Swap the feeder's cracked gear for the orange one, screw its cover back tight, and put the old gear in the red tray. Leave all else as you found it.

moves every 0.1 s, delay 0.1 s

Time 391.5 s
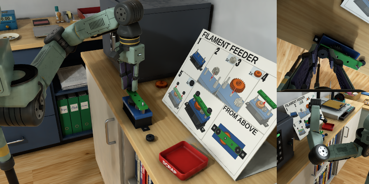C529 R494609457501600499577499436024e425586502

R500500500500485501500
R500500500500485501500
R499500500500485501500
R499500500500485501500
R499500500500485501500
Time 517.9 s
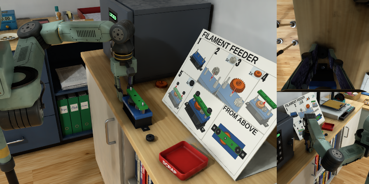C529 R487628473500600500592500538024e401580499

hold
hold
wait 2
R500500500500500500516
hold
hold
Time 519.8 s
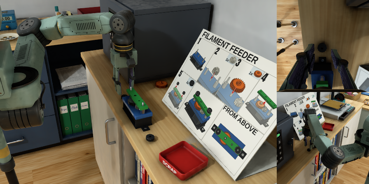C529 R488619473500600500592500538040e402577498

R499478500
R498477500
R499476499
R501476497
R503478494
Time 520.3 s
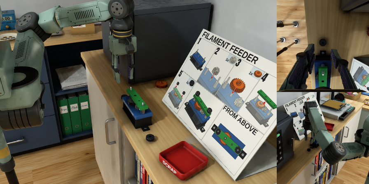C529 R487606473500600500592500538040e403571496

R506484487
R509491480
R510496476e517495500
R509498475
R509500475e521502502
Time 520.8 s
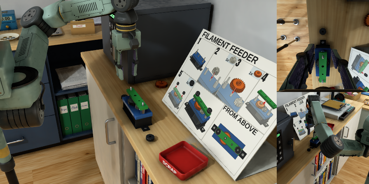C529 R491600464500600500592500538040e410566494

R510500475
R511501476
R510502476
R509504478
R509507481
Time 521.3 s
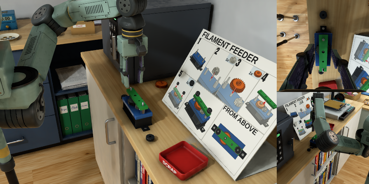C529 R496601450500600500592500538040e420564494

R507511486
R505515490
R502516495
R501515497
R500514500
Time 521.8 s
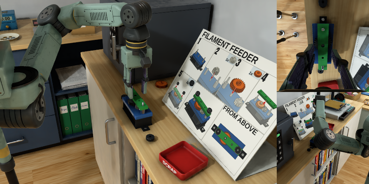C529 R499608445500600500592500538040e425564493

R500513501
hold
R500502500
hold
hold
R500500500500501500476
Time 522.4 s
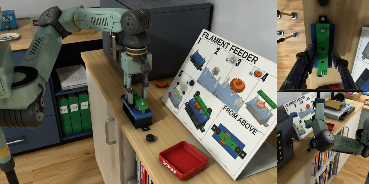C529 R499612445500600500592500538040e425566494

hold
hold
hold
hold
hold
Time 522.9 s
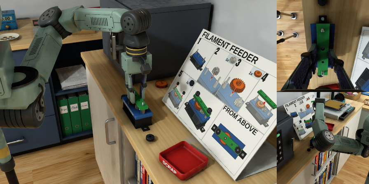C529 R499612445500600500593500538026e425567494

hold
hold
hold
hold
R500499500
R500498500
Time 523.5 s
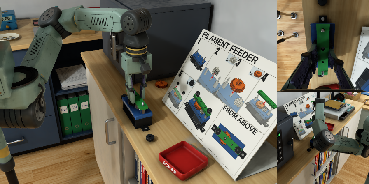C529 R499612445500600500593500538025e425567494

R500496500
R500495500
R500495500
R500495500
R500494500
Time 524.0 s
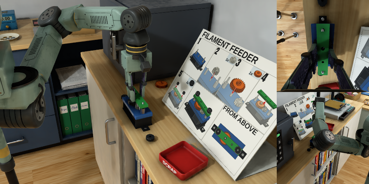C529 R499610445500600500593500538025e425566494

R499494500
R499494500
R499494501
R500494501
R500494500
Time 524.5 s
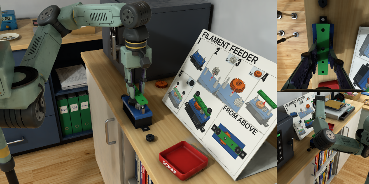C529 R499607445500600500593500538025e425565494

R500495500
R501496500
R501497500
R500498499
hold
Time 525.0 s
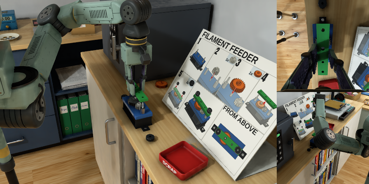C529 R499604445500600500593500538025e425564493

hold
hold
R503496499
R506493497
R510495494
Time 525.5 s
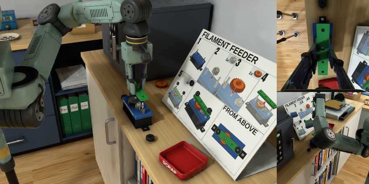C529 R500603444500600500593500538025e426563493

R513498492e518502498
R516500491e525509500
R518501490
R519501489
R519501488
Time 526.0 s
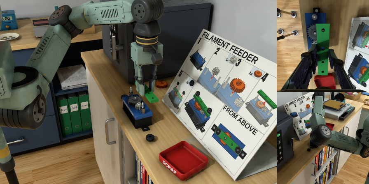C529 R508603440499600500593501537025e436564491

R520501488
R521502488
R522502486
R521503486
R521507488
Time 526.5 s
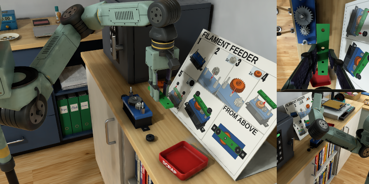C529 R519603433500600500593500538025e448563486

R519512490
R513517494
R507521497
R502523498
R500523499
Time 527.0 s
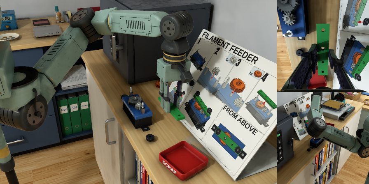C529 R526612429500600500593500538025e456565484

R499521500
R500519500
R499518500
R498517500
R499514500
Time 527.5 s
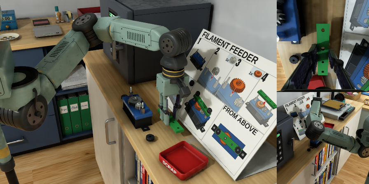C529 R526623429500600500593500538025e456570486

R501511499
R501506499
hold
hold
R500500500
R500501500
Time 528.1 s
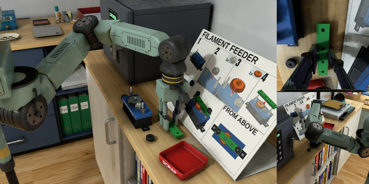C529 R526627428500600500593500538025e457572487

R500502500
R500503500
R500504500
R501504500
R501504500
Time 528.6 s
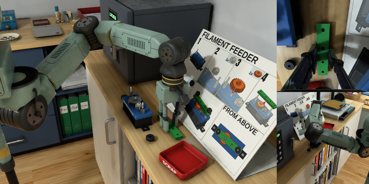C529 R526629428500600500593500538025e457572487

R501504500
R500504500
R500500500
hold
hold
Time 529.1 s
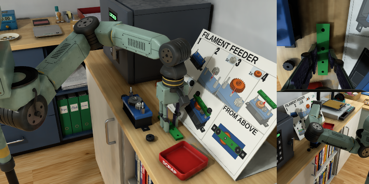C529 R526629428500600500593500538025e457573487

hold
hold
hold
R500500500500500500515
hold
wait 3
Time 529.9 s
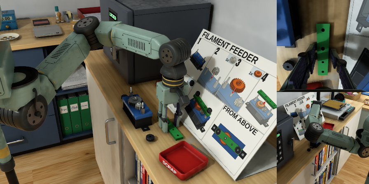C529 R526629428500600500593500538039e457573487

hold
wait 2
R500495500
R500490500
R500487499
R499485499
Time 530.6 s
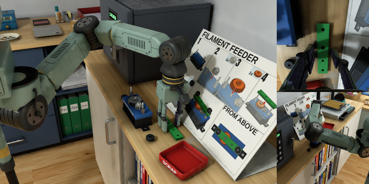C529 R526627428500600500593500538040e457572487

R500483500
R500481501
R499480501
R500479500500499500504
R500477499
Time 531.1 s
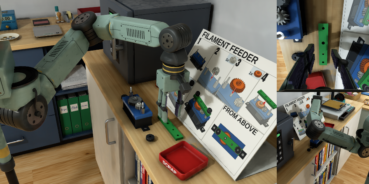C529 R526618428500600500593500537040e456568485

R500476499500500500510e503496496
R499476500
R497478502500500500507
R492479506
R487484509500500501507
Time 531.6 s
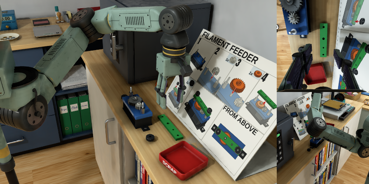C529 R525605429500600500592500538054e456564483

R483490513
R479494515500500500508
R477499516
R477502516500500500504
R479502515
